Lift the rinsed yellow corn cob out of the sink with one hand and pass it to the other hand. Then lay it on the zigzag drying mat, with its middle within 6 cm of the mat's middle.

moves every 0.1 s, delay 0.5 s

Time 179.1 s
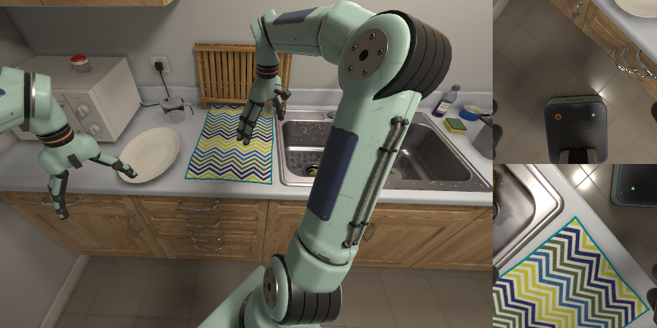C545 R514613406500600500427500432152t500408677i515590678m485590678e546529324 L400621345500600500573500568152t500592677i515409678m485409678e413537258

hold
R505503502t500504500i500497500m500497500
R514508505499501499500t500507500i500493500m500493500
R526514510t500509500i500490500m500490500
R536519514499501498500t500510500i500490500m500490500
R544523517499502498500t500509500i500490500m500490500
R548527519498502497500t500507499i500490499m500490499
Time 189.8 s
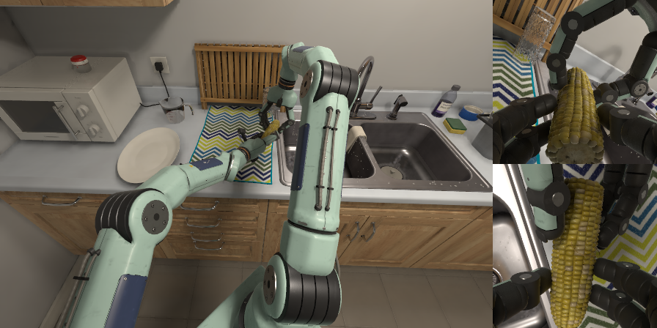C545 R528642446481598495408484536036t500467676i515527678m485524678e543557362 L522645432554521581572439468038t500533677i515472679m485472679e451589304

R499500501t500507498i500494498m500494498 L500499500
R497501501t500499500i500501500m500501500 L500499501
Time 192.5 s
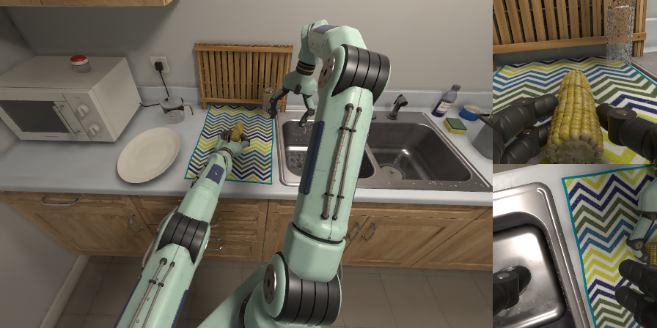C545 R540624435481598495408484536090t500442677i515555678m485555678e548546350 L488665455518527595598500482035t500531676i515474678m485474678e466615306

hold
L500500500
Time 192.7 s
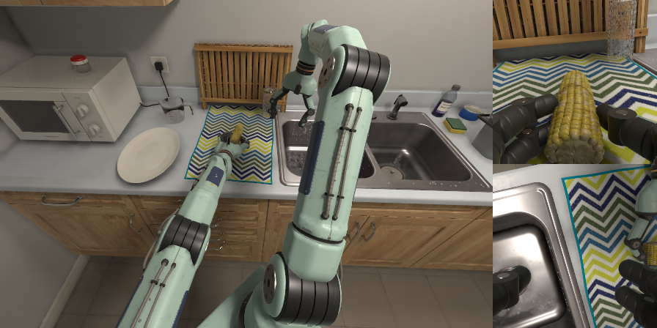C545 R540624435481598495408484536090t500442677i515555678m485555678e548546350 L487667455518527595598500482035t500531676i515474678m485474678e466618306

L500502500
L500505499
L499505499
L500505500
L500505500
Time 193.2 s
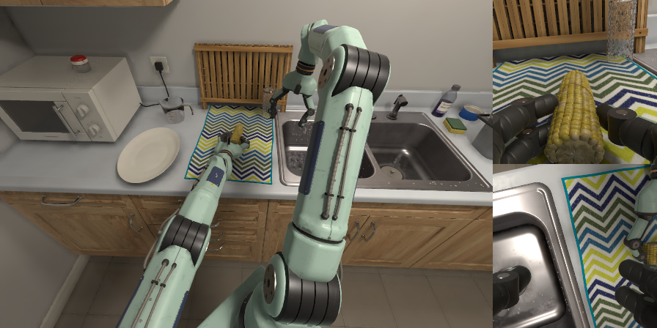C545 R540624435481598495408484536090t500442677i515555678m485555678e548546350 L487667455518527595598500482035t500531676i515474678m485474678e466618306

L499507499
L500500500
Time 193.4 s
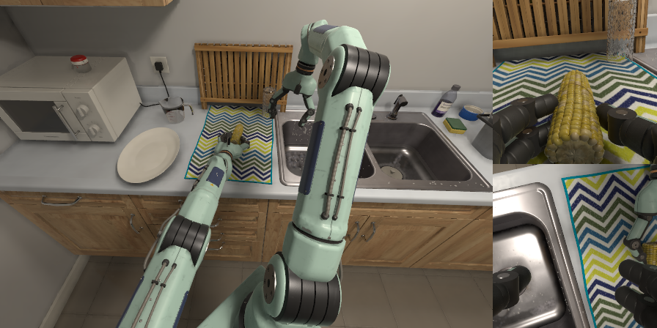C545 R540624435481598495408484536090t500442677i515555678m485555678e548546350 L487667455518527595598500482035t500531676i515474678m485474678e466618306

hold
hold
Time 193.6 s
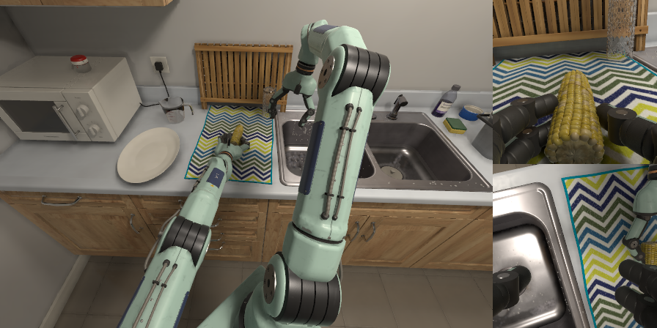C545 R540624435481598495408484536090t500442677i515555678m485555678e548546350 L487668455518527595598500482035t500531676i515474678m485474678e466619306

hold
hold
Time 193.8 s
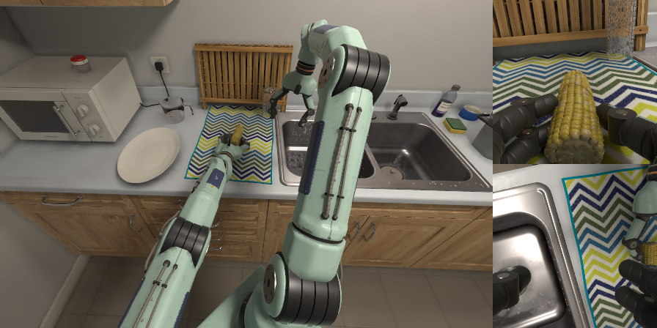C545 R540624435481598495408484536090t500442677i515555678m485555678e548546350 L487669455518526595598500482035t500531676i515474678m485474678e466620306

hold
L499499499i500522492m500522492
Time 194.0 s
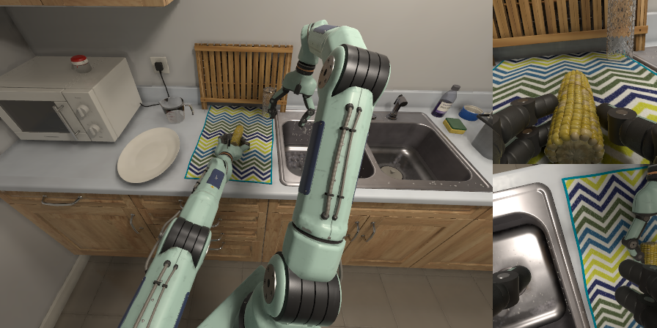C545 R540624435481598495408484536090t500442677i515555678m485555678e548546350 L487669455517526595598500482035t500531676i515474678m485474678e466620306

L499498499t500485495i500510496m500510496
Lt500506500i500490500m500489500
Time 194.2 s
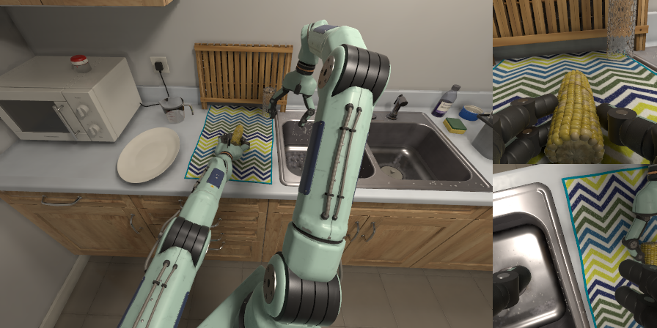C545 R540624435481598495408484536090t500442677i515555678m485555678e548546350 L487669455517527595598500482035t500531676i515474678m485474678e466620306

Lt500519500i500478500m500478500
Lt500522500i500475500m500475500
Lt500516500i500483500m500483500
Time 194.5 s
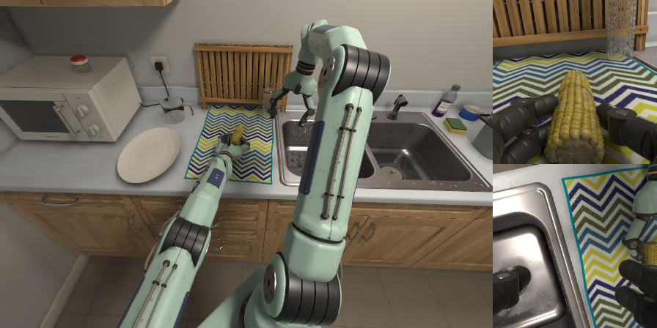C545 R540624435481598495408484536090t500442677i515555678m485555678e548546350 L487669455517527595598500482035t500531676i515474678m485474678e466620306

L500500500t500505500i500493500m500493500
L500499499i500499500m500499500
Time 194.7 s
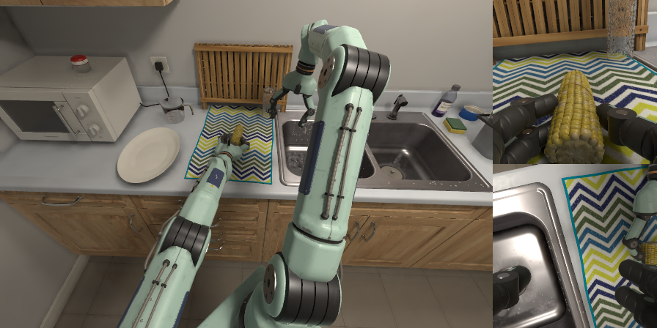C545 R540624435481598495408484536090t500442677i515555678m485555678e548546350 L487668455517527595598500482035t500532676i515474678m485474678e466619306

L499496493
L498491486
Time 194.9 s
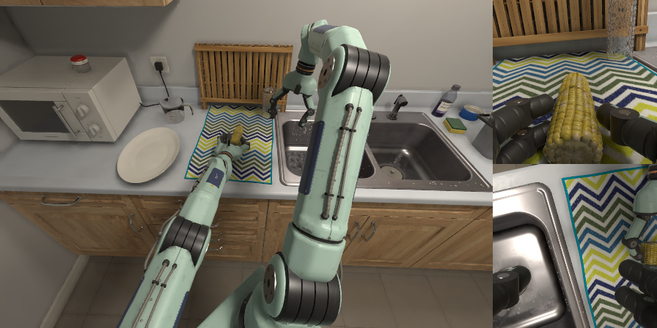C545 R540624435481598495408484536090t500442677i515555678m485555678e548546350 L487668455518527595598500482050t500538676i515465678m485465678e466619306

L496486480
L495485477
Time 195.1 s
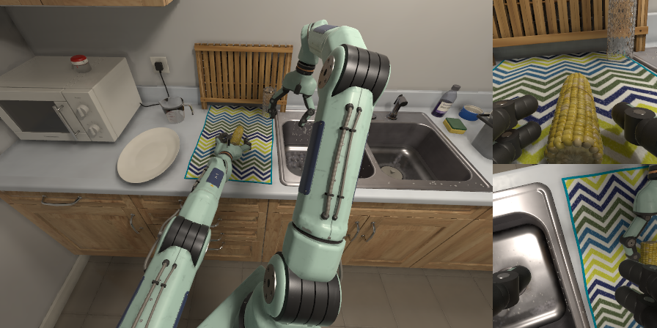C545 R540624435481598495408484536090t500442677i515555678m485555678e548546350 L487668455518527595598500482079t500552676i515450678m485450678e466619306

L495483473
L495479469e512453485
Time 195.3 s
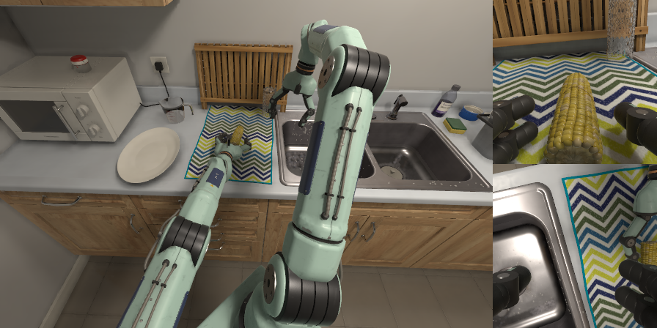C545 R540624435481598495408484536090t500442677i515555678m485555678e548546350 L487668455518527595598500482081t500552676i515449678m485449678e466619306

L494476468
L494477469
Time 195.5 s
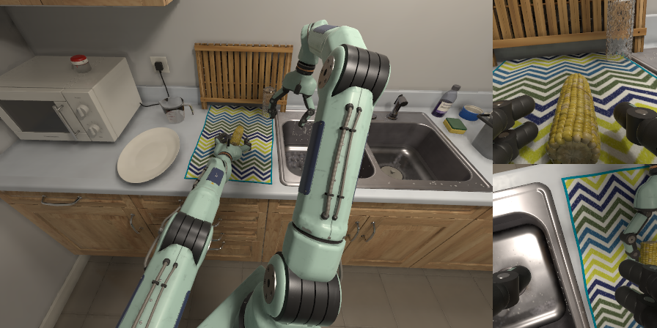C545 R540624435481598495408484536090t500442677i515555678m485555678e548546350 L487666452518526595598500482080t500552676i515449678m485449678e469612305

L495480473
L497484479
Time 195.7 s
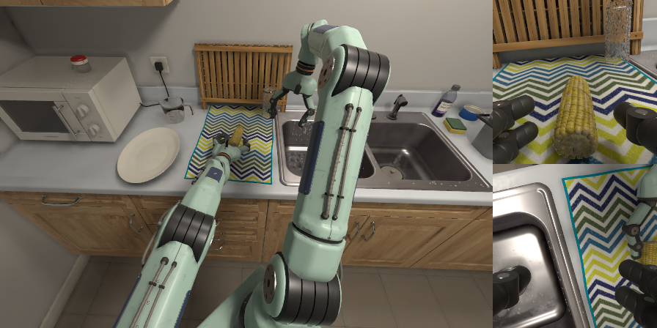C545 R540624435481598495408484536090t500442677i515555678m485555678e548546350 L486662446518526595598500482080t500552676i515449678m485449678e472598302

L497489486
L499495493
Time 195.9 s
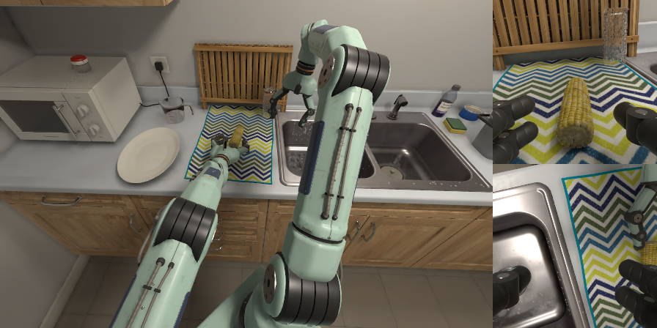C545 R540624435481598495408484536090t500442677i515555678m485555678e548546350 L485659441518526595598500482080t500552676i515449678m485449678e473592300

hold
hold
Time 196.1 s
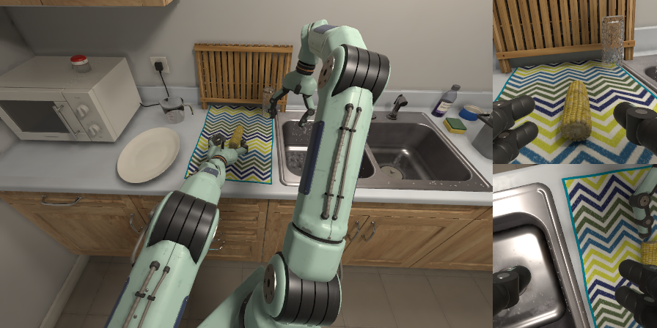C545 R540624435481598495408484536090t500442677i515555678m485555678e548546350 L483654434517526595598500482080t500552676i515449678m485449678e474583297

hold
hold
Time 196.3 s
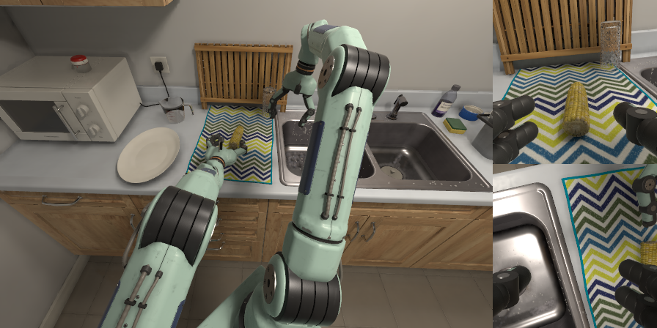C545 R540624435481598495408484536090t500442677i515555678m485555678e548546350 L482650430517526595598500482080t500552676i515449678m485449678e475577294

hold
hold
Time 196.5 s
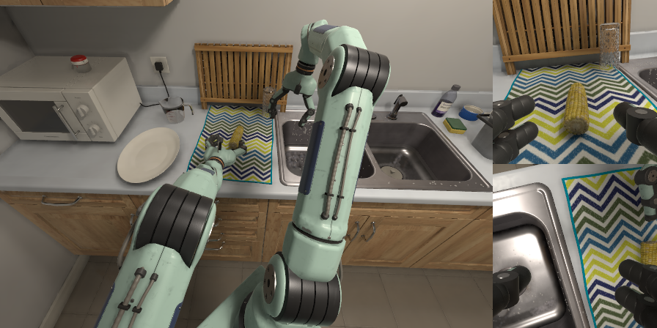C545 R540624435481598495408484536090t500442677i515555678m485555678e548546350 L482649428517527595598500482080t500552676i515449678m485449678e475575293

hold
hold
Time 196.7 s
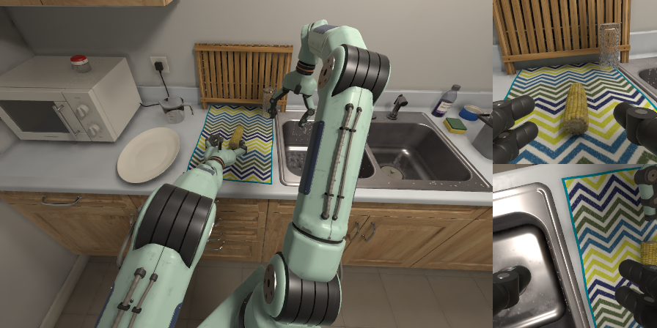C545 R540624435481598495408484536090t500442677i515555678m485555678e548546350 L482649428518527595598500482080t500552676i515449678m485449678e474575293

hold
hold
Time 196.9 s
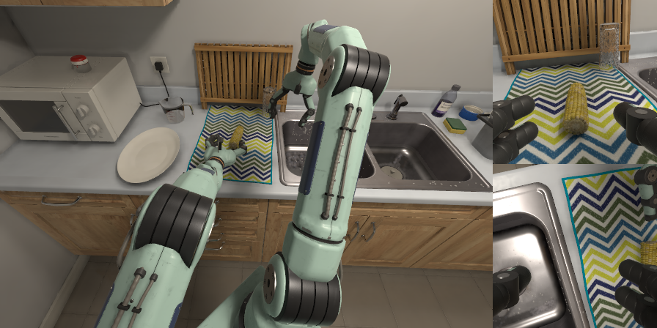C545 R540624435481598495408484536090t500442677i515555678m485555678e548546350 L482649428518527595598500482080t500552676i515449678m485449678e474575293

hold
hold
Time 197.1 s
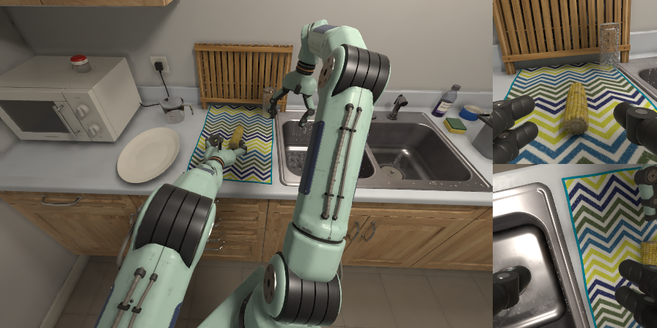C545 R540624435481598495408484536090t500442677i515555678m485555678e548546350 L482649428518527595598500482080t500552676i515449678m485449678e474575293

hold
hold
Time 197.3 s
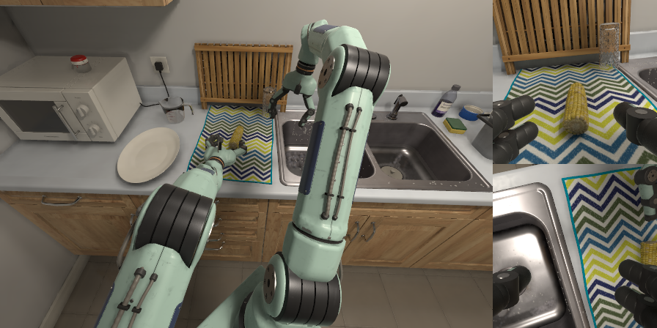C545 R540624435481598495408484536090t500442677i515555678m485555678e548546350 L482649428518527595598500482080t500552676i515449678m485449678e474575293

done
